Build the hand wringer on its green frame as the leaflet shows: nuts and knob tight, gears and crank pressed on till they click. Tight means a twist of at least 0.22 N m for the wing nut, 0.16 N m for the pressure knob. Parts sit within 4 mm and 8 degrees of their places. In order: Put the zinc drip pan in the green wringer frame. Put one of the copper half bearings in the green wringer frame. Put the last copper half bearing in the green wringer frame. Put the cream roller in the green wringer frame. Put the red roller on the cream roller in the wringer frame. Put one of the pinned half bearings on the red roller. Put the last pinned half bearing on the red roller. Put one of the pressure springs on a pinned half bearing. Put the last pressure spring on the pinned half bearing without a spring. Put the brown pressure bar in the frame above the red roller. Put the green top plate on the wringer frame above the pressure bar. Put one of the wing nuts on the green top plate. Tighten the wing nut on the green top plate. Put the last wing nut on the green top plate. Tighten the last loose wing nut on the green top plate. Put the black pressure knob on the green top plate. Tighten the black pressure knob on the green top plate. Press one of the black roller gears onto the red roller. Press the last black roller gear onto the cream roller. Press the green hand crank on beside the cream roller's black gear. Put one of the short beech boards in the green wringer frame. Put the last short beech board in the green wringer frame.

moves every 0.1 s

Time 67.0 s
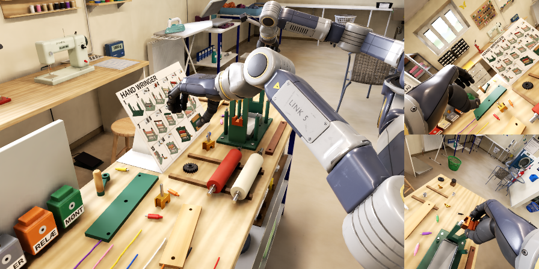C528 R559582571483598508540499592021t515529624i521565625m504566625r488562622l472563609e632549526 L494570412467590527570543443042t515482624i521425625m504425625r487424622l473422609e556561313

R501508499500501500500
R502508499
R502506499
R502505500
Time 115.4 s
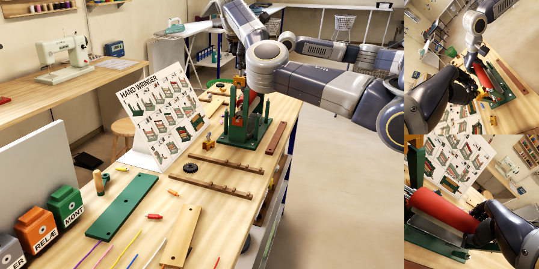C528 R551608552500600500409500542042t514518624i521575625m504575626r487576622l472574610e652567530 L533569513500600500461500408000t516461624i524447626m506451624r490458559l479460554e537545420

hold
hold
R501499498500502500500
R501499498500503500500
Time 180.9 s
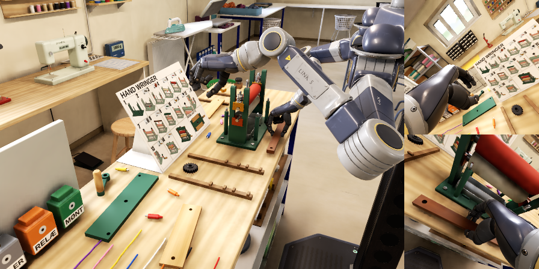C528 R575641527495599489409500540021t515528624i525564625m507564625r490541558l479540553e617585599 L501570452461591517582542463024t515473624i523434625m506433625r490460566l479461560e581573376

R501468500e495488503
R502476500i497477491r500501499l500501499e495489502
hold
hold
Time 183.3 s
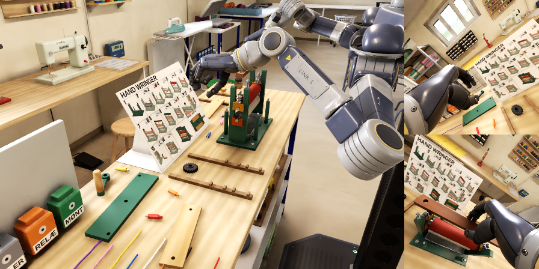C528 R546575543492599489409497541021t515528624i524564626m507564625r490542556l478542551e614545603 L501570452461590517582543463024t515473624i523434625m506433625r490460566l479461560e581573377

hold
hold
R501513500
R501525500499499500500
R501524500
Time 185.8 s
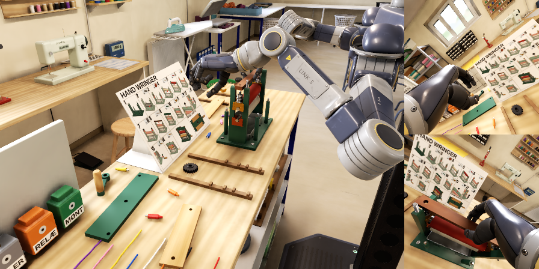C528 R546588543489598484409496541021t515528624i524564626m507564624r490542556l478542551e617555606 L501570452461591517582543463024t515473624i523434625m506433625r490460566l479461560e581573377

R501500499501500499500
R501501499501499498500
R501504499501499498500
R502507500e500500500
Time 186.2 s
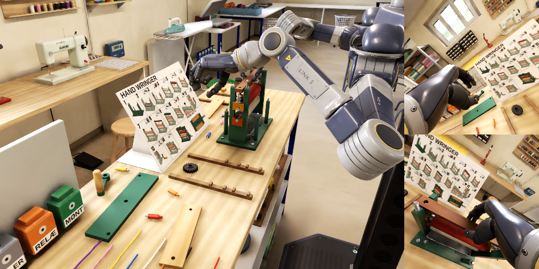C528 R546589542491599486408498540021t515528624i524564626m507564624r490542556l478542551e616555605 L501570452461591517582543463024t515473624i523434625m506433625r490460566l479461560e581573377

R502508500
R502507500
R502505500
hold
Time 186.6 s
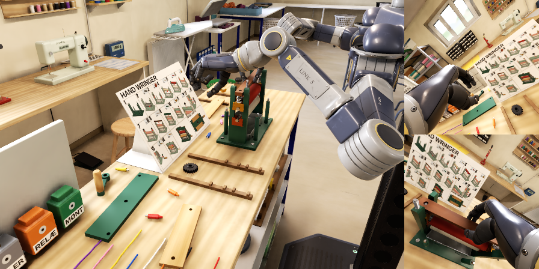C528 R546590542491599486408497540021t515528624i524564626m507564624r490542556l478542551e616555605 L502569452461590517582543463024t515473624i523434625m506433625r490460566l479461560e581573377

hold
R502501501498500500500t506539482i496476490m499482492r500501500
R502497501497500502500
R502493501497500503500
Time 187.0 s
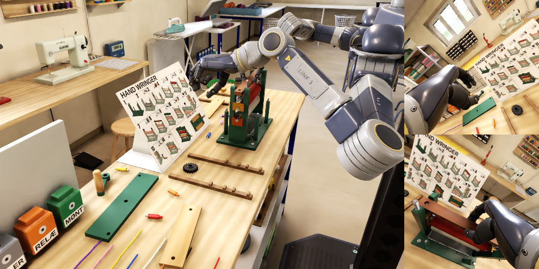C528 R546590542490598483408497540021t516527624i521564625m508564624r490543556l478542551e617556606 L501570453461591517582542463024t515473624i523434625m506433625r490460566l479461560e581573377

R502491501497500502500
R502494501
hold
R501499500500501501500
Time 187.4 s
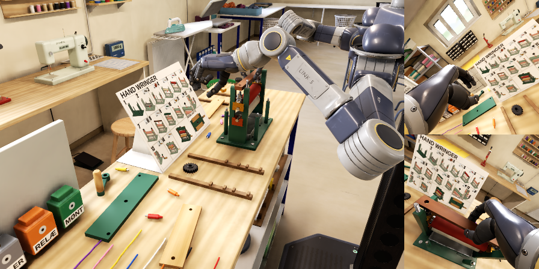C528 R546588543488597481408497540021t516527624i521564625m508564624r490543556l478542551e619556607 L501570452461590517582543463024t515473624i523434625m506433625r490460566l479461560e581573377

R501499500
R501499500500500500500
hold
hold
R502500501501500499500
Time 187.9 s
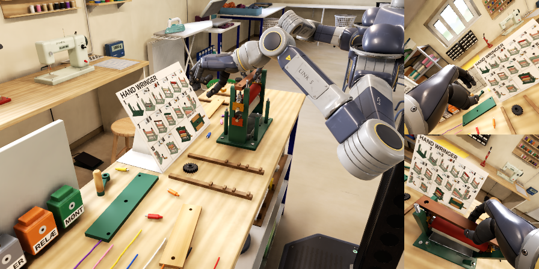C528 R546588542488597481408497540021t516527624i521564625m508564624r490543556l478542551e618556607 L501570452461591517582543463024t515473624i523434625m506433625r490460566l479461560e581573377

R501501501502499499500t504539482
R501504501502499499500
R502506500
R502507500
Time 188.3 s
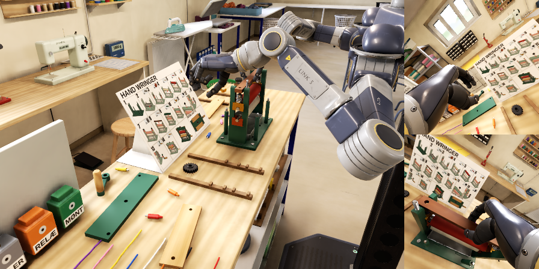C528 R546590543490598483408497539021t515527624i521564625m508564624r490543556l478542551e618556606 L501570452461591517582542463024t515473624i523434625m506433625r490460566l479461560e581573377

R501507500
R501504500
R502501500e502498502
hold
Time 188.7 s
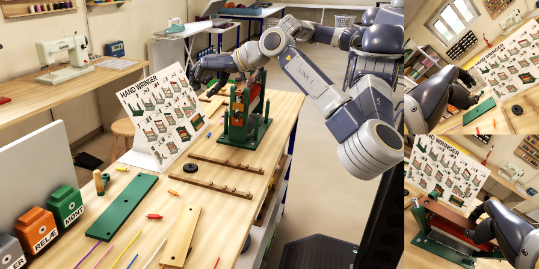C528 R546592543490598483408497539021t515527624i521564625m508564624r490543556l478542551e618557606 L501570452461591517582543463024t515473624i523434625m506433625r490460566l479461560e581573377

hold
hold
hold
Rt502534486i500479492m498484494 L486515494498499497500t500503500i500497500m501497500
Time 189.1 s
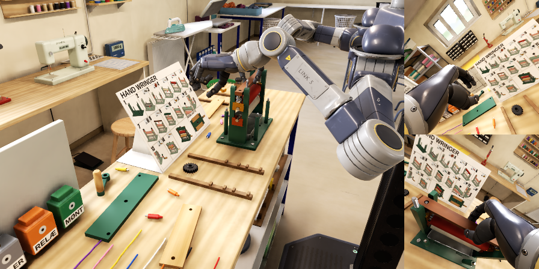C528 R546592543490598483408497539021t515527624i521564625m508564624r490543556l478542551e618557607 L501570452461591517582543463024t515473624i523434625m506433625r490460566l479461560e581573377

Rt501515496i500491497m499493498 L471530487496498494500t500511500i500488500m501489500
Rt500499500i499500500m500501500 L465535485496498494500t500519500i500481500m500481500e489503507
R500497500t500498500i499502500m501502500 L466534485496498494500t500524500i500476500m500476500
R502485500t500498500i499503500m501503500 L467534485496498494500t500522500i500480500m500479500
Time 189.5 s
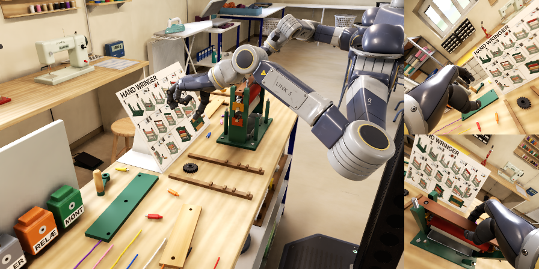C528 R546591543490598483408497539026t515525624i521565626m507566625r490543556l478542551e618556606 L487584446470595511587532463061t515491625i523415626m506414626r490460566l479461560e576575379

R503471503500500501500t500497500i499504500m500504500 L467534485496498494500i500487500
R508468515502500502500t500491500i500510500m500510500r500498503l500498503 L466534485495498494500
R513473528504501503500t500492500i502509500m499508500r500497504l500499503 L466534485495498494500e480499513
R518479539505501504500t500495500m499506500r500498507l501498505 L466534486496498495500e479499515
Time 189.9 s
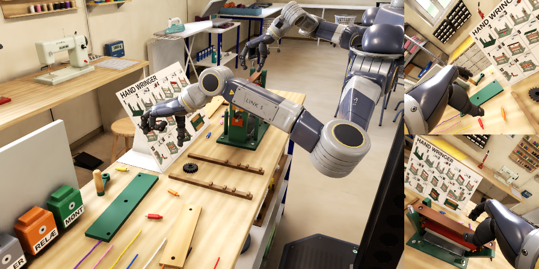C528 R549579549487598487408493540041t515518624i521574626m507574625r490541558l478541553e623552609 L472601439480598504591520464088t515505624i523401626m507402626r490460566l479461560e568576385

R520484545506501505500t500499500i502502500 L466533486496498495500
R521486547506501506500r500499503l500500503e549505512 L466534485495498494500
R521487547506502506500t500501500i501500500r500500502l500500503e552507510 L466534485495497494500
R521489546506502505500r500500502l500500502e550511506 L467532486496497495500
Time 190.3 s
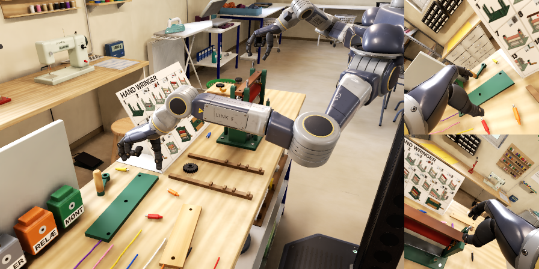C528 R557573570478598496410482540044t515517624i523576626m507576625r490540564l478540557e645553614 L456616432490599497594508466088t515505624i523401626m507402626r490460566l479461560e557576394

R521491547507501505500r500500502e549516501 L470529487496498496500
R522494547507501506500r500500502l501500501e549521497 L479520490497499497500
R522496548506502506500e547522493 L489510495498499499500
R522498548506502506500 L494505497499499500500
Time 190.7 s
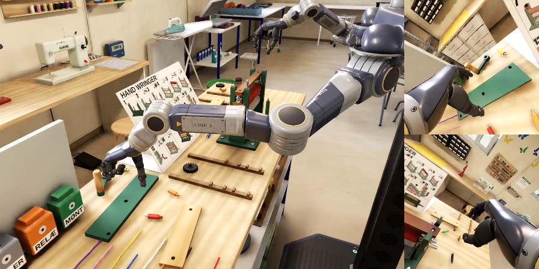C528 R565570592470595506413470540044t515517624i523576626m507576625r490540566l479540559e667562613 L447627427496600493595501467088t515505624i523401626m507402626r490460566l479461560e549575404

R522499548507501506500l500499501 L496503498
R521501548507501505500e534525484 L497503498499500500500
R519501544506502505500e528521484 L498504499
R512501527504501503500e515513491 L498503499500500500500
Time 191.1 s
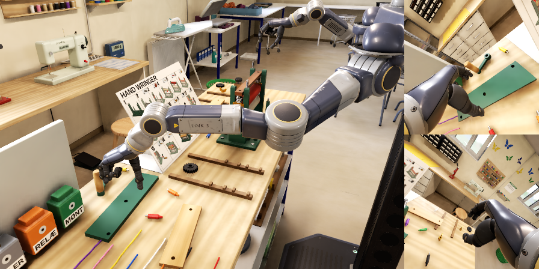C528 R574570613462591516417459538044t515517624i523576626m507576625r490540566l479539560e683573606 L445628426497600492595500468088t515505624i523401626m507402626r490460566l479461560e547575407

R505500508502500501500 L500503500
L500501500
hold
hold
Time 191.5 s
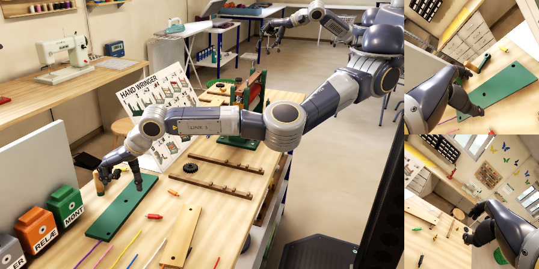C528 R575570615461591518417458537044t515517624i523576626m507576625r490540566l478539560e684574606 L444629426497600492595500468088t515505624i523401626m507402626r490460566l479461560e547576408

hold
hold
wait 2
L501499499
hold
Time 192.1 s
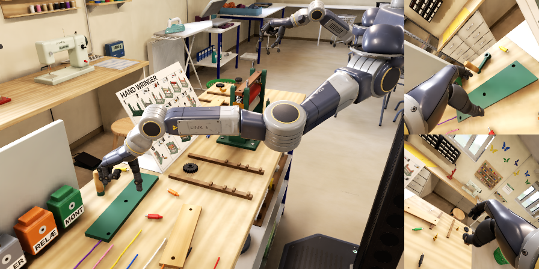C528 R575570615462591518417458537044t515517624i523576626m507576625r490540566l478539560e684574606 L444629426497600492595500468088t515505624i523401626m507402626r490460566l479461560e547576408

L502499499
hold
hold
L502514500
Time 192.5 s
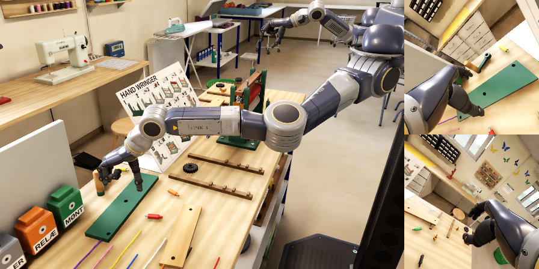C528 R575570615461591518417458537044t515517624i523576626m507576625r490540566l478539560e684574606 L445630426497600492595501468088t515505624i523401626m507402626r490460566l479461560e547576407

L503528500
L503531500500500499500
L502525499
L501517500
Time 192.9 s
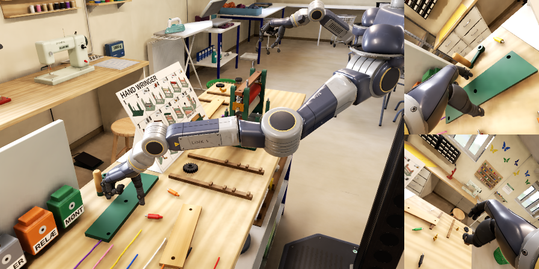C528 R575570615462591518417458537044t515517624i523576626m507576625r490540566l478539560e684574606 L445643426498600492595499468088t515505624i523402626m507402626r490460566l479461560e547581411

L502510500
R501499499 L502504499
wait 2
L501500500
R501500500 Lt500496500i500503500m499504500
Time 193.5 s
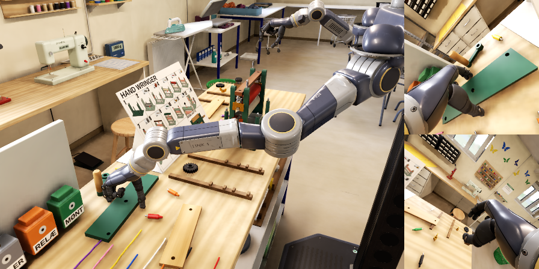C528 R575570615461591518417458537044t515517624i523576626m507576625r490540566l478539560e684574606 L445644426497600492595500468088t515505624i523402626m507401625r490460566l479461560e547582412

Lt500488500i500511500m500512500
Li500511500m500512500
Lt500489500i500511500m500512500
Lt500494500i500512500m500512500
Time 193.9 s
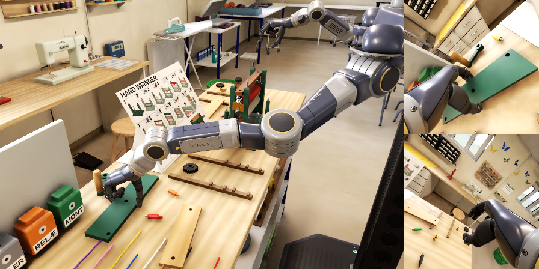C528 R575570615461591518417458537044t515517624i523576626m507576625r490540566l478539560e684574606 L445644426497600492595500468067t515494625i523411625m507413626r490460566l479461560e547582412

Lt500502500i500512500m500499500
Lt500499500i501500500m500501499
Lt501481499i500505500m500507498r500500498l500500499
Lt502464495i499513499m499516497r500500497l500500497
Lt503455490i498521498m499522495l501500497
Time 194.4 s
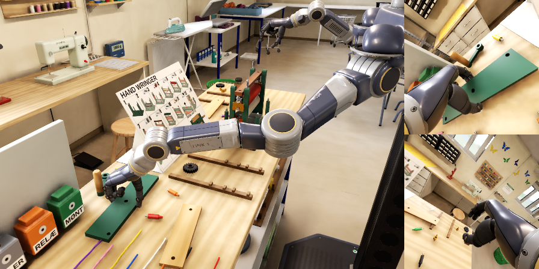C528 R575570615461591517418458537044t515517624i523576626m507576625r490540566l478539560e684574606 L445644426497600492595500468064t515492624i524413625m506413625r490460564l479461558e547583412

Li498522498r500500497
Lt503456489i498524497m500524494r500500497l501499497
hold
Lr500500497l500500498
Lm499524495r500500497l500500498
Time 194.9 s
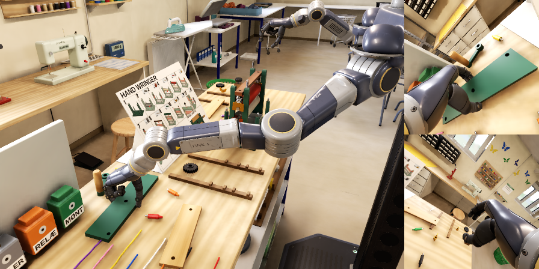C528 R575570615461591517417458537044t515517624i523576626m507576625r490540566l478539560e684574606 L445644426497600492595500468063t515492625i523413625m507413625r491460560l479460554e547582412

L501499499
L501493499
L501483499499499500500r499499498l500499498e499490495
L501469500e498485491
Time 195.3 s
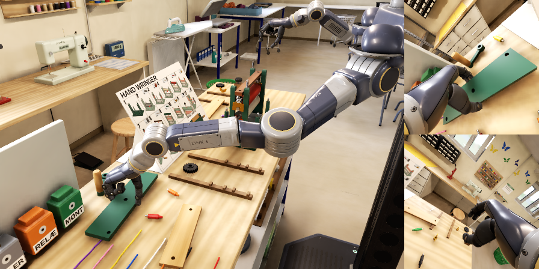C528 R574570615462591518417458537044t515517624i523576626m507576625r490540566l478539560e684574606 L445641425498600491595499468063t515492625i523413625m506413625r490460557l479460552e547581410

L502463500e499484491
L502473501r500498499l500499499
L501487501
hold
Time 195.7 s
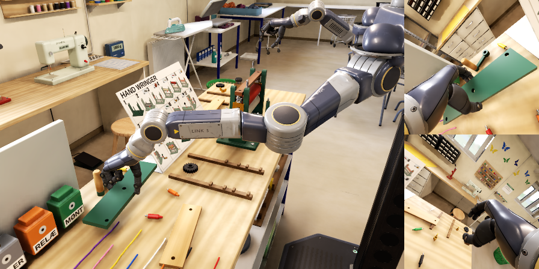C528 R575570615461591518418458537044t515517624i523576626m507576625r490540566l478539560e684574606 L445633425498600491595499469063t515492625i523413625m506413625r490458556l478458551e547577407

hold
hold
hold
L503495500
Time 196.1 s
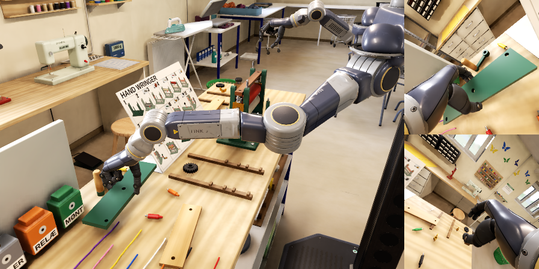C528 R574570615462591518417458537044t515517624i523576626m507576625r490540566l478539560e684574606 L445633425498600491595499469063t515492625i523413625m506413625r490458556l478458551e547577408

hold
L502496501
L501496501
hold
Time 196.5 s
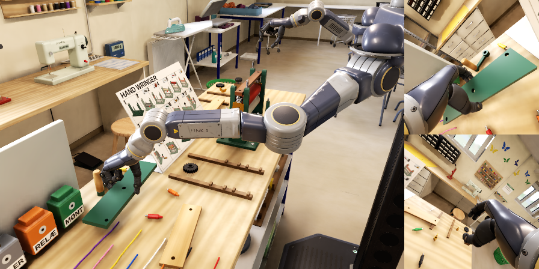C528 R574570615462591518417458537044t515517624i523576626m507576625r490540566l478539560e684574606 L445632426498600491595499469063t515492625i523413625m506413625r490458556l478458551e548577407

hold
L502473500t501456489r500499500
L502450500
L502440500
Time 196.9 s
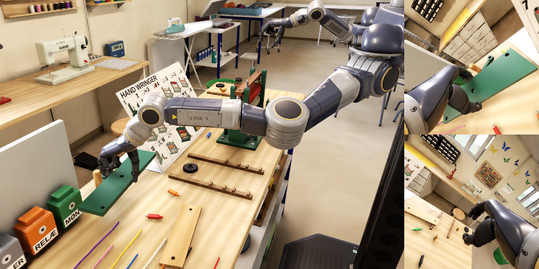C528 R574570615462591518417458537044t515517624i523576626m507576625r490540566l478539560e684574606 L445619425498600491595500468063t514492625i523413625m506413625r490457556l478458551e547572405

L503443500e494471498
L502443501e493469501
L502444502e495469503
L505444506500501500500
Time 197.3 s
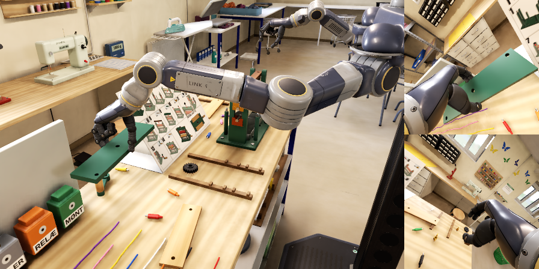C528 R574570615462591518417458537044t515517624i523576626m507576625r490540566l478539560e684574606 L446595426498600491595500468063t514492625i523413625m506413625r490457556l478458551e546560404

L509446511500502500500
L517455521500504500500
L525466531500505500500
L530478538500506500500e505493493
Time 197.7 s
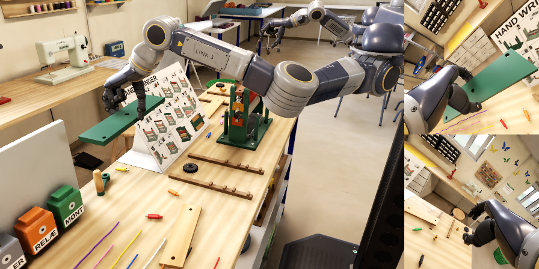C528 R575570615462591518417458537044t515517624i523576626m507576625r490540566l478539560e684574605 L453578437497600491593500462063t514492625i523413625m506413625r490457556l478458551e547552403

L532487542500506500500e504495494
L533493543500507500500e504499495
L534494543500507500500t504456489e502500498
L533494543500507499500e498498503
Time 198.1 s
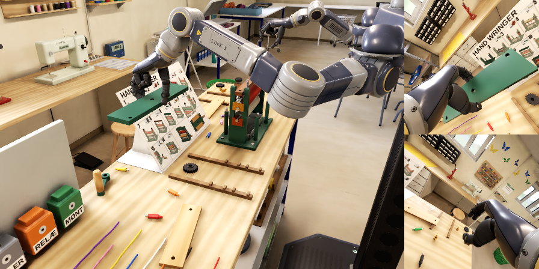C528 R575570615462591518417458537044t515517624i523576626m507576625r490540566l478539560e684574606 L467576456495600491588500453063t514492625i523413625m506413625r490457556l478458551e549551400

L533493544500507499500e497497505
L533494544501507500500e494497509
L533495543500507500500e494498510
L533493543500507500500e493495512
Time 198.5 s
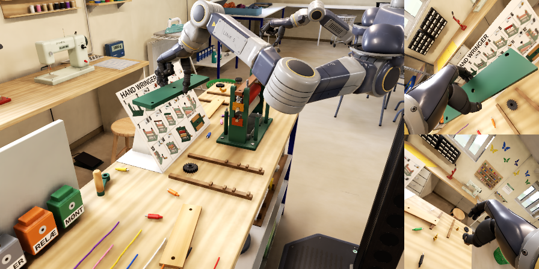C528 R575570615462591518417458537044t515517624i523576626m507576625r490540566l478539560e684574606 L481574476495600492583500444063t514492625i523413625m506413625r490457556l478458551e547550403

L533493543500507499500e491493516
L533493543500507500500e490492519
L533494543501507500500e490494520
L533494542501507500500e490494522
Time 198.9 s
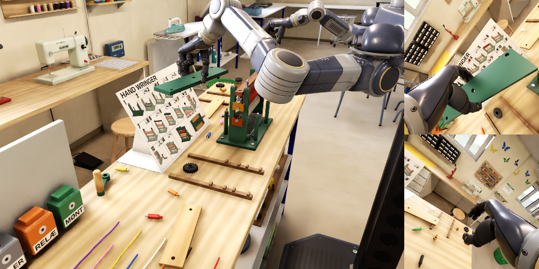C528 R575570615462591517417458537044t515517624i523576626m507576625r490540566l478539560e684574606 L495573495494600493576500435063t514492625i523413625m506413625r490457556l478458551e543547410

L532493542500507500500e490491525
L532493543500506500500e490491528
L533494543500506500500e490493532
L533494542500507500500e492492532
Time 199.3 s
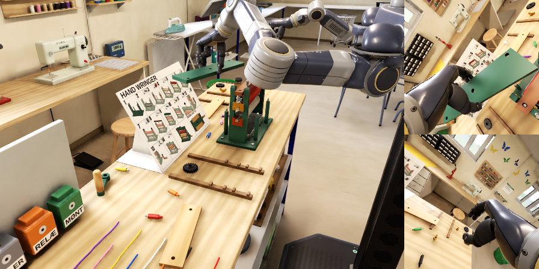C528 R575570615462591517417458537044t515517624i523576626m507576625r490540566l478539560e684574606 L509571515493600493569499428063t514492625i523413625m506413625r490457556l478458551e539544422

L533494542500507500500e494491533
L533494542500507500500e495492537
L532493542501507500500e497492539
L532493542501507500500e499494539
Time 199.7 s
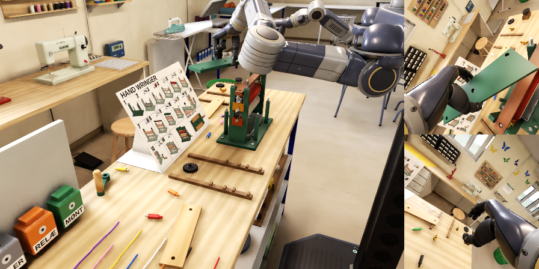C528 R575570615462591517417458538044t515517624i523576626m507576625r490540566l478539560e684574606 L523569534493600494561499421063t514492625i523413625m506413625r490457556l478458551e537540438

L530494538500506500500e501495538
L519495523500504500500e501498524
Le500500507
hold
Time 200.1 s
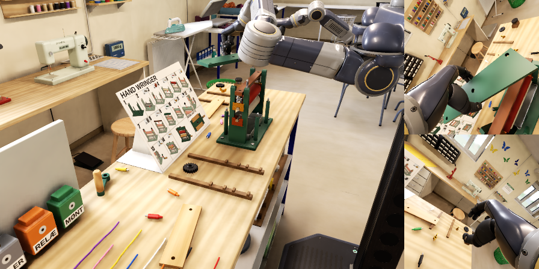C528 R575570616461591517418458538044t515517624i523576626m507576625r490540566l478539560e684574606 L530568543492600494557499418063t515492625i523413625m506413625r490457556l478458551e537538449

L500498496
hold
B499495506
B496485515
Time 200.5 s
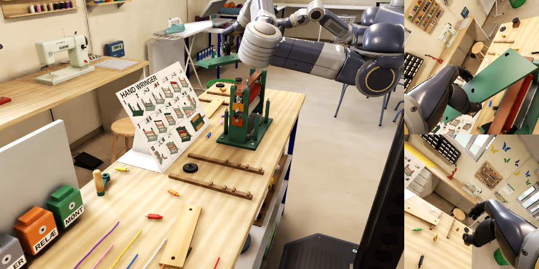C528 R573570615461591517417458536044t515517624i523576626m507576625r490540566l478539560e684574606 L529569542493600494558499418063t514492625i523413625m506413625r490457556l478458551e537539449

B493475526
B491466535
L504496502500500501500 B490457544
B488450551
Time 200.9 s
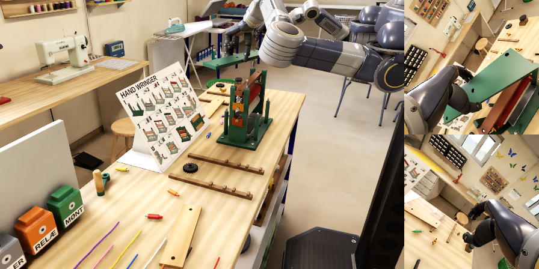C528 R569569619459591512413458526044t515517624i523576626m507576625r490540566l478539560e680574621 L534568541493600493567500426063t514492625i523413625m506413625r490457556l478458551e551538449

B487446556
B487443559
B487441561
B487441561
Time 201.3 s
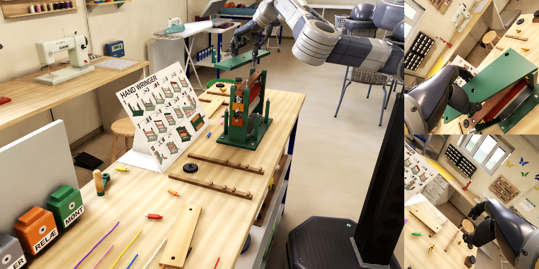C528 R561570624458591505410458510044t515517624i523576626m507576625r490540566l478539560e669574646 L540568541494600492580500440063t515492625i523413625m506413625r490457556l478458551e573539453

B488444558
B488448554
L501498498 B489454548
B491461541
